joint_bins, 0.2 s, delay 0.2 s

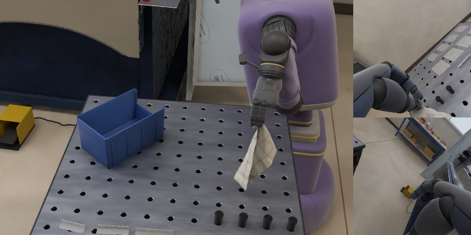R joints 125 3 -68 111 81 -115 103, 412 37 1049, 0 0 -100, 100 0 0, 83, tips 17 -11 104, 26 92 107, 7 92 107. L joints -15 73 103 87 19 -115 17, 175 803 1064, 2 11 -99, -2 -99 -11, 0, tips 18 -35 107, 26 -45 108, 7 -45 108. Torso joints 181. Camera 217 1809 1815, 13 -79 -60, -98 -18 2

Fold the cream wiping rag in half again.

128 128 128 128 128 128 128 255 128 128 128 128 128 128 128 128 128 112 118 137 137 139 129 135 0 128 128 128 128 128 128 128 128 128 128
